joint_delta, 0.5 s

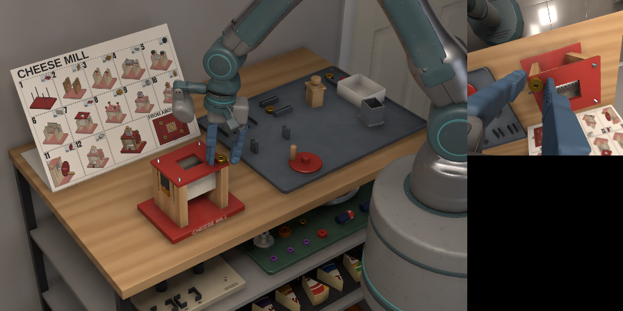R joints -41 27 117 4 31 67, 401 334 155, 5 9 -99, 49 86 10, 34. Torso joints 269. Base. Camera -759 1073 1165, 67 -46 -59, -56 -83 1

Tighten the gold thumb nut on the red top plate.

R507504494557533003500 B500500500
